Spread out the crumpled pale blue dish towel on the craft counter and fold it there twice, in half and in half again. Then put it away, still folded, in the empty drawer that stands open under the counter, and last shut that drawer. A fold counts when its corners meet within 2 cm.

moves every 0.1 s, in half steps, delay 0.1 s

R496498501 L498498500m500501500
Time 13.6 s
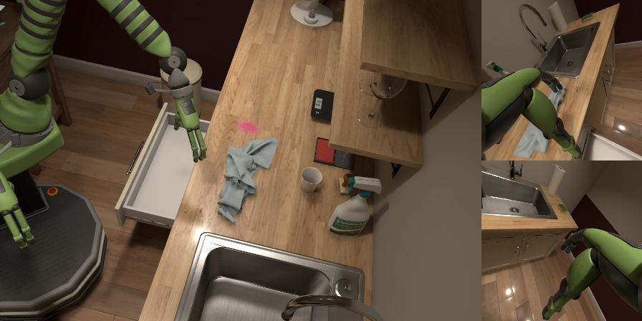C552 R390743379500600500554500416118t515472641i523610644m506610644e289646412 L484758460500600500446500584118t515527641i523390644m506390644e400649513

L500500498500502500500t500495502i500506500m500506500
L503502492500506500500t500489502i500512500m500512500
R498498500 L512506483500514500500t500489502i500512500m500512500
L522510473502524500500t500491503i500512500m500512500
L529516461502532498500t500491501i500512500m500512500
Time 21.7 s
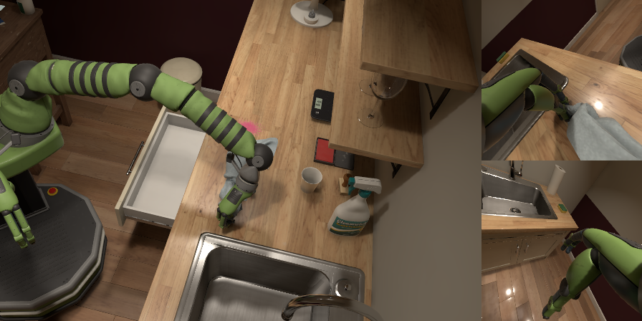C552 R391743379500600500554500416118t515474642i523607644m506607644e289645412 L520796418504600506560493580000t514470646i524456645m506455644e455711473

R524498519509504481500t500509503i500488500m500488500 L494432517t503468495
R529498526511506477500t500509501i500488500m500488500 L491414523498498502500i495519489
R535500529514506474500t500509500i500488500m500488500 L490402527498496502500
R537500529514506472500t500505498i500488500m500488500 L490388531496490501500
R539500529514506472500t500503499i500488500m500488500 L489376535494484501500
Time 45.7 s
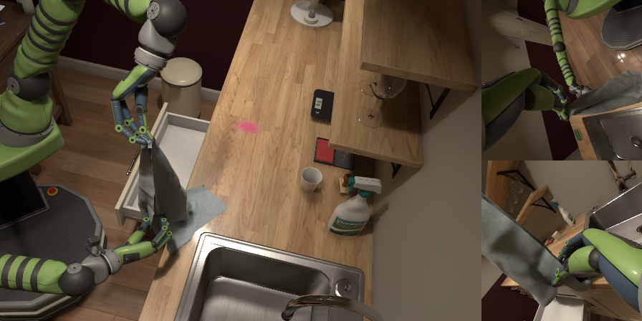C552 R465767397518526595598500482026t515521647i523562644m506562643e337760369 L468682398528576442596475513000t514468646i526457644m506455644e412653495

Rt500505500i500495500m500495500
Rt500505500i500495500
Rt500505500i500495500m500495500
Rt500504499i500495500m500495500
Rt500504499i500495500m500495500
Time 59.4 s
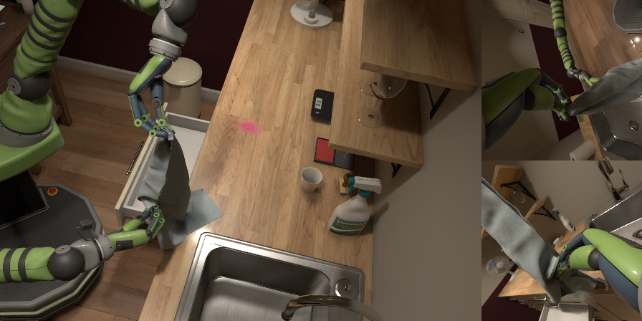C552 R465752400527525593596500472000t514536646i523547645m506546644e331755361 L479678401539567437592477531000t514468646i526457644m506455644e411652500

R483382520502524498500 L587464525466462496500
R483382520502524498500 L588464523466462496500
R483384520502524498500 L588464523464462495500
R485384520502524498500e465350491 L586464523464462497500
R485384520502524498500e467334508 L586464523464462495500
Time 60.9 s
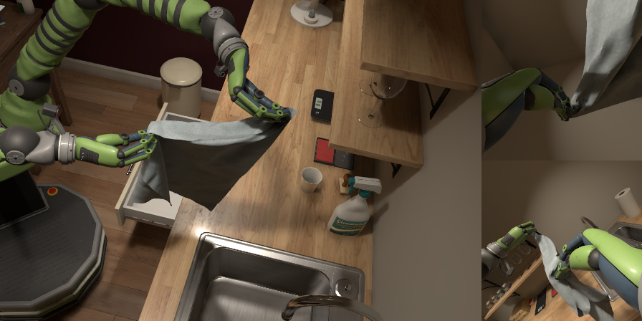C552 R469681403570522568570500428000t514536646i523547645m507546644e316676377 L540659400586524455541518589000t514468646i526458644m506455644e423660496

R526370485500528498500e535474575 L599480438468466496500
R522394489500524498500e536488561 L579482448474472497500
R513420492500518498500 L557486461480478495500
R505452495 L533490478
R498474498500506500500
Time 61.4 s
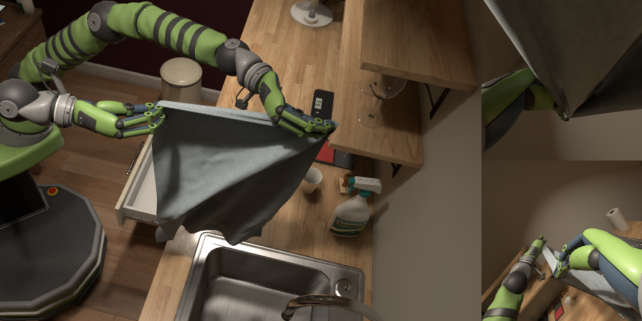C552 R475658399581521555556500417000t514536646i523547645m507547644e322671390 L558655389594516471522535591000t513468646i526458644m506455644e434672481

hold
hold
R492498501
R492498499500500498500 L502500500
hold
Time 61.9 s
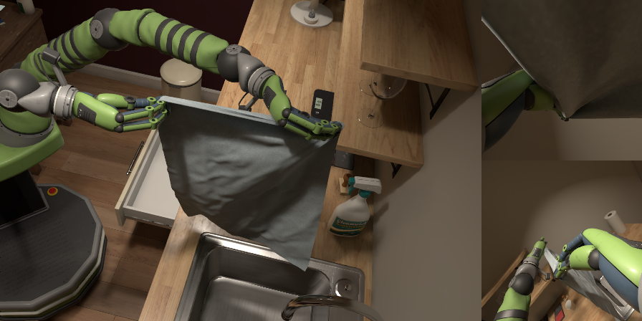C552 R476655398582521553554501416000t514537646i523547645m507547644e323671393 L560654388595514473520538591000t513468646i526458644m506455644e436674479

hold
hold
hold
hold
hold
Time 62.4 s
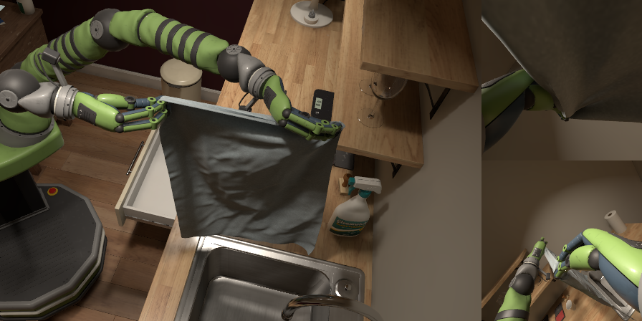C552 R476655398582521553554501416000t514537646i523547645m507547644e323671393 L560654388595514473520538591000t513468646i526458644m506455644e436674479

hold
hold
hold
hold
hold
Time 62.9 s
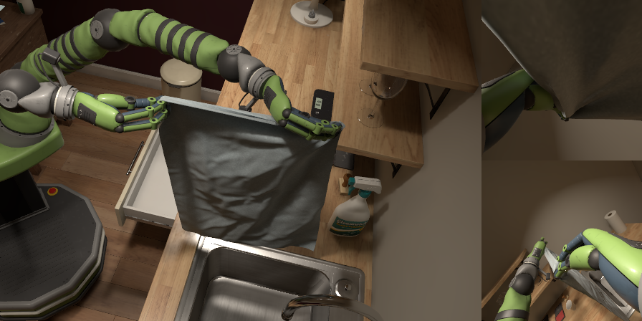C552 R476655398582521553554501416000t514537646i523547645m507547644e323671393 L560654388595514473520538591000t513468646i526458644m506455644e436674479

hold
hold
hold
hold
hold
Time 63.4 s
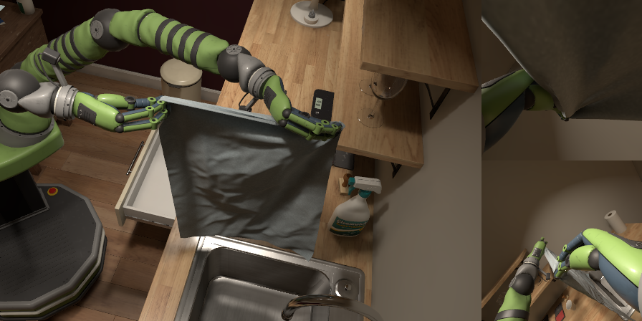C552 R476655398582521553554501416000t514537646i523547645m507547644e323671393 L560654388595514473520538591000t513468646i526458644m506455644e436674479

hold
hold
hold
hold
hold
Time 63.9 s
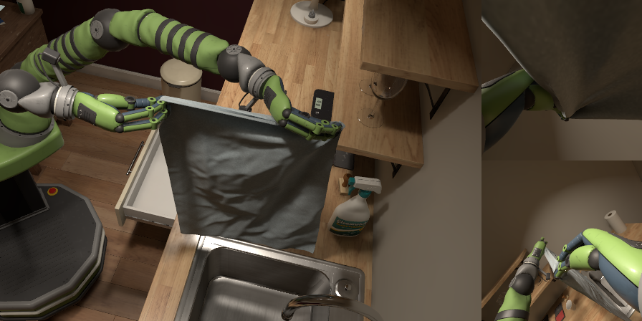C552 R476655398582521553554501416000t514537646i523547645m507547644e323671393 L560654388595514473520538591000t513468646i526458644m506455644e436674479

hold
hold
hold
hold
hold
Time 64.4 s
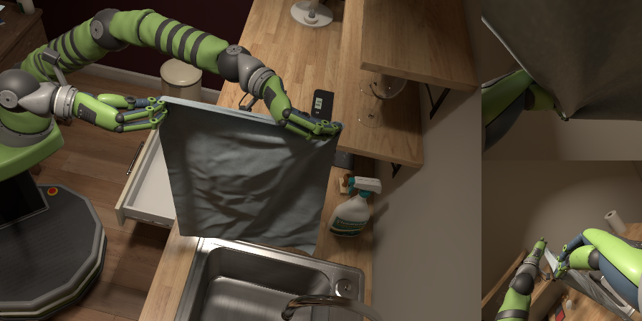C552 R476655398582521553554501416000t514537646i523547645m507547644e323671393 L560654388595514473520538591000t513468646i526458644m506455644e436674479

hold
hold
hold
hold
hold
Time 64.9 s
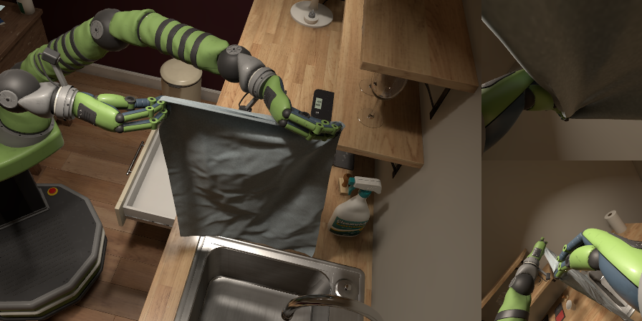C552 R476655398582521553554501416000t514537646i523547645m507547644e323671393 L560654388595514473520538591000t513468646i526458644m506455644e436674479

hold
hold
hold
hold
hold
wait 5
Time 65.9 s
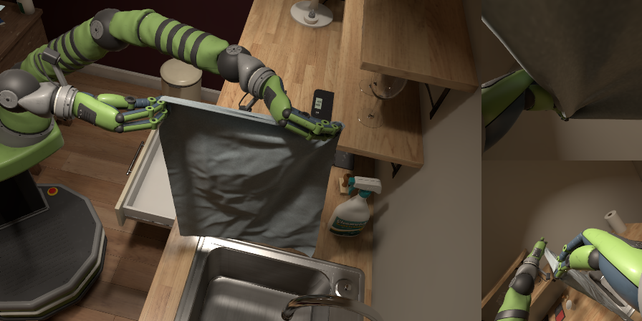C552 R476655398582521553554501416000t514537646i523547645m507547644e323671393 L560654388595514473520538591000t513468646i526458644m506455644e436674479

hold
hold
hold
hold
hold
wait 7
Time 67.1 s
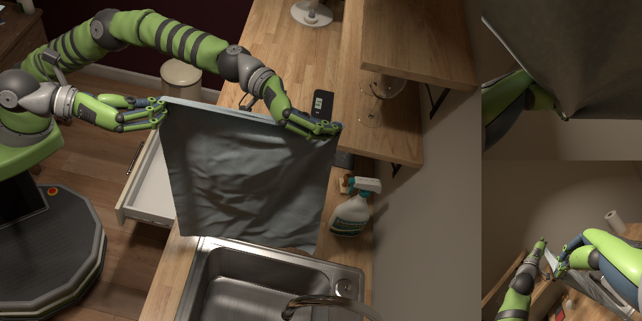C552 R476655398582521553554501416000t514537646i523547645m507547644e323671393 L560654388595514473520538591000t513468646i526458644m506455644e436674479

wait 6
R492500503498500500500 L499504504502500500500
R489502505498500502500 L499510506504502502500
R489504509496498503500 L499518510505502505500
R486506512495498505500 L496526514507504509500
R486508514493498505500 L496532518507504511500
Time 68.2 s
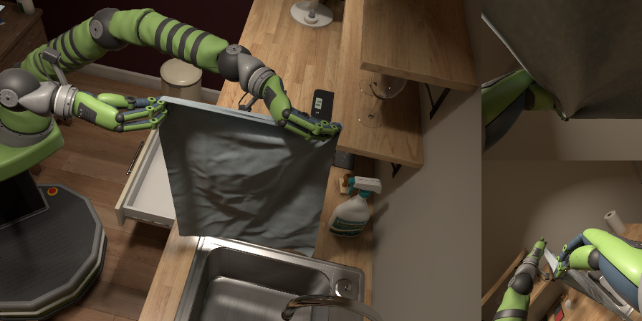C552 R476655399582522553554501416000t514537646i523547645m507547644e323671393 L560656388595516473520537591000t513468646i526458644m506455644e435674479

R486510516493498507500 L495536520508506513500
R486510518493496507500 L495536522510506513500
R485510520493496509500 L495538522510506513500
R486510518493496509500 L495538522510506513500
R485512520493496509500 L495542522510506513500
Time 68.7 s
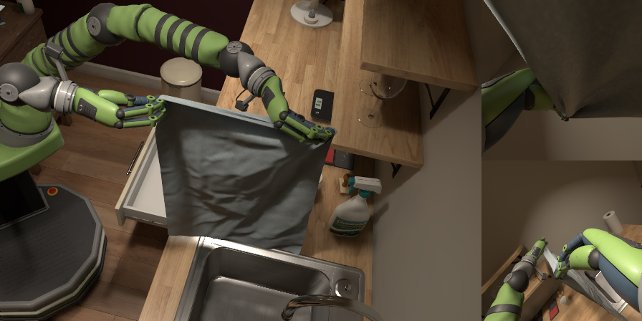C552 R475658402580528553555500417000t514537646i523547645m507547644e323670393 L559662391592525471520534592000t513468646i526458644m506455644e434672480

R487518524493496509500 L497544526512506516500
R490528531491496511500 L498552530514508518500
R494546544488496513500 L503562543515508522500
R499564556486494516500 L507574557517510526500
R503582573484492518500 L513586574518512531500
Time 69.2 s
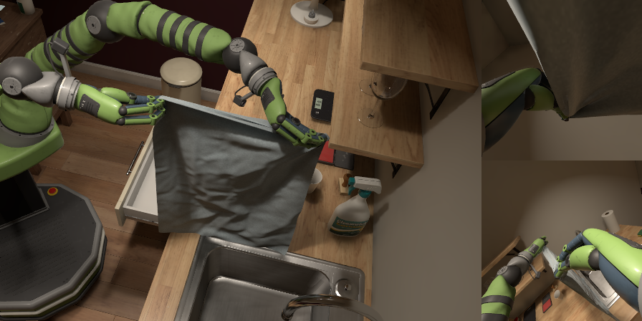C552 R474663407576537553557500418000t514537646i523547645m507547644e323669395 L558672396588537469521529594000t513468646i526458644m506455644e433671482

R505594585482490518500 L515596587518512533500
R508600596480484516500 L515604599514512528500e529528524
R509604602476476511500 L515606605505510521500
R508604606473468507500 L514608611496508512500
R509600604471464502500e536536501 L512602608489504505500
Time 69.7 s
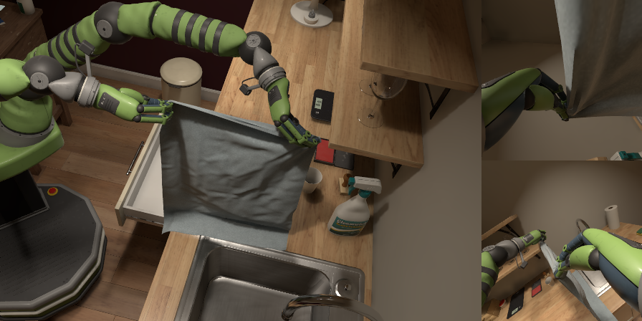C552 R476681422568551553563497422000t514537646i523547645m507547644e327670400 L560691412576556468523524594000t513468646i526458644m506455644e437674486

R506572579480470499500e529532496 L507576584490502501500
R500542548488480498500e519524492
L499516520
hold
hold
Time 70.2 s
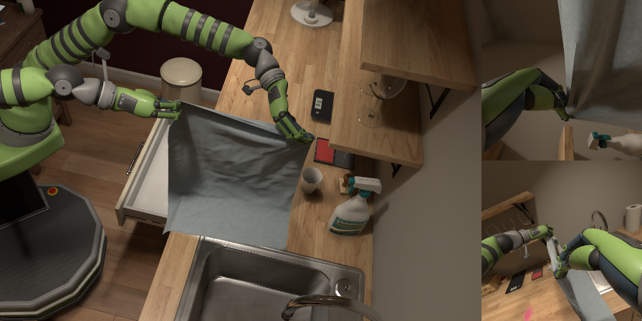C552 R478694436558559556575489435000t514537646i523547645m507547644e331674400 L562704426575556464524529593000t513468646i526458644m506455644e438674496

L500500502
hold
hold
hold
Ri495479489
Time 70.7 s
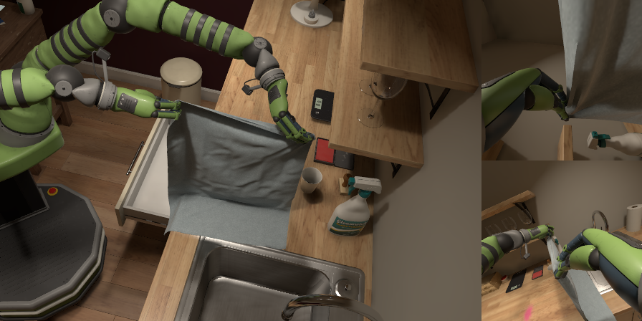C552 R478694436558559557575489435000t514537646i523547645m507547644e332675400 L562705426575556464523529593000t513468646i526458644m506455644e438674497

hold
Ri494480489
Rt502531493i491481490m499487494
hold
hold
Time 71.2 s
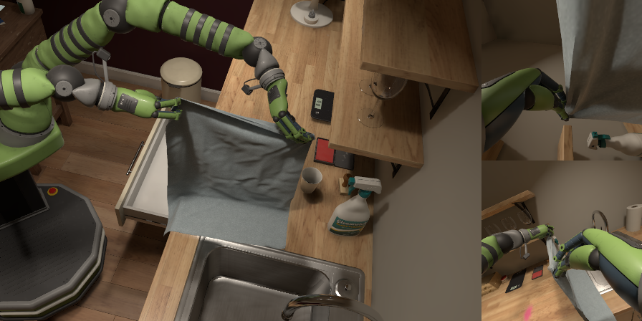C552 R478694436558559557575489435000t516539646i528545645m507548644e332675400 L562704426575556464523529593000t513468646i526458644m506455644e437674497

Ri494477488
hold
hold
hold
hold
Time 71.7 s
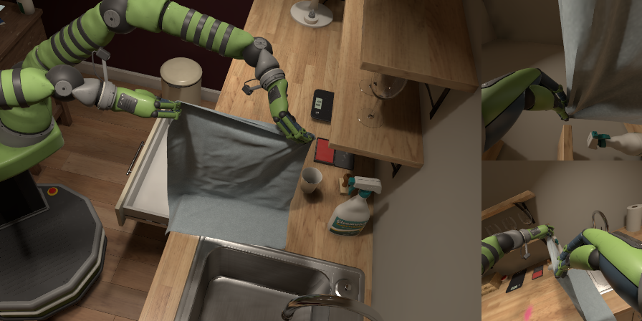C552 R477694436558559557575489435000t515538645i522549646m507548644e332675400 L562705426575556464523529593000t513468646i526458644m506455644e438674496

hold
hold
hold
hold
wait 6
R500530534492486499500 L502532534492502497500
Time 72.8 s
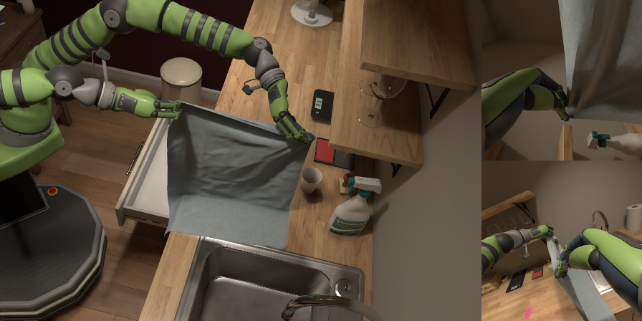C552 R477694436558559557575489435000t515538645i522549646m507548644e332675400 L562705426575556464523529593000t513468646i526458644m506455644e438674496

R505562567482472498500 L505564569486502496500
R511590598476462497500 L511594600482502498500
R514600613474460499500 L514602613482500500500
R512602612477464503500 L514602613485496504500
R509602614483470508500 L512602610491490511500
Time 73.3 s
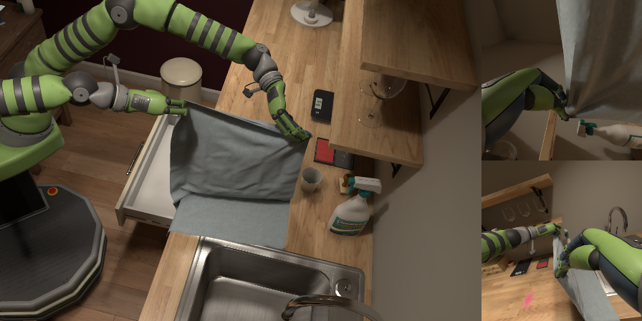C552 R480707450548565559585482451000t515539645i522549646m507548645e337680401 L564718440575552459524537590000t513468646i526458644m506455644e439676504

R509602614488480515500 L512600610499484520500
R511604616493488519500e562566569 L512600608505478527500
R511604616495494524500 L514598609508476531500m499512494
R511606614497496526500 L514600607510474534500
R510606610499500526500 L514600607512474534500
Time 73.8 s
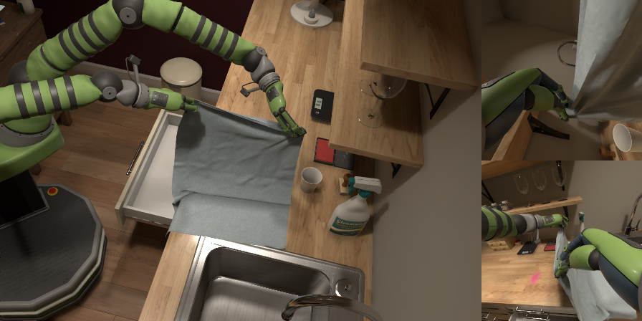C552 R483728471534574558591489461000t515539645i522549646m507548645e349692412 L567738461571563468507539592000t513468646i526458644m506455644e442681511

R511606604501504522500 L514598607512472532500t504468495
R508602590506512515500 L512598606511470526500
R509598574513520506500 L512598608512468520500
R509594558518530498500 L510598608510464513500
R508592547523536493500e503506557 L510598610511462509500
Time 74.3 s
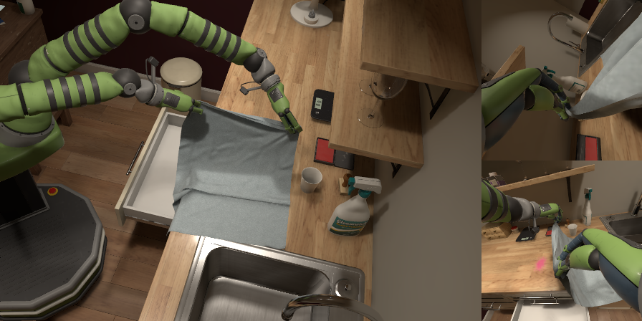C552 R486747489529575559589501455000t515538645i522549646m507548645e356703429 L570758483562577486482532593000t513468646i526458644m506455644e445686514

R509592541523540491500 L510598608511462507500
R507592537526542489500 L512598608511462506500
R508592535524542489500 L512598608511462506500e521544511
R510586534524540487500 L510596606511464506500e523548511
R510576530522536489500 L509588600511468506500
